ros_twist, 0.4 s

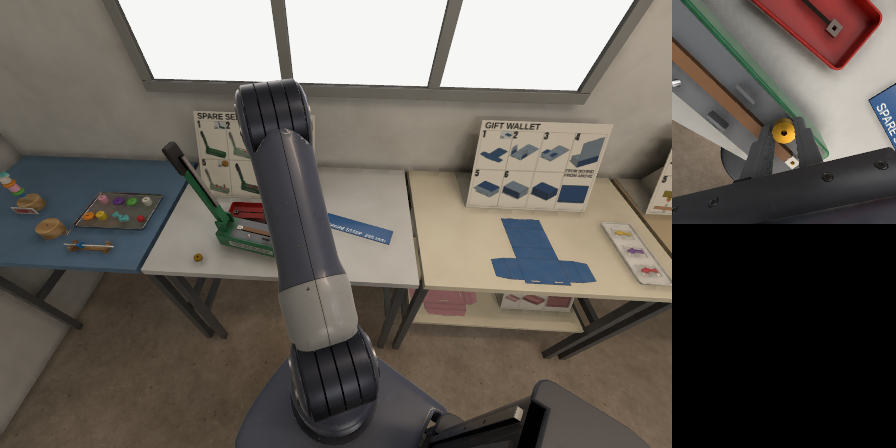R 456 -282 832, 0 0 -100, -6 -100 0, 24. Base. Camera -12 91 1551, 39 -51 -77, -80 -60 0

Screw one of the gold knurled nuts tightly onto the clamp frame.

twist: {linear: {x: 0.000, y: -0.001, z: 0.000}, angular: {x: 0.00, y: 0.00, z: -0.60}}
gripper: {position: 0.039}
cmd_vel: {linear: {x: 0.000, y: 0.000}, angular: {z: 0.000}}
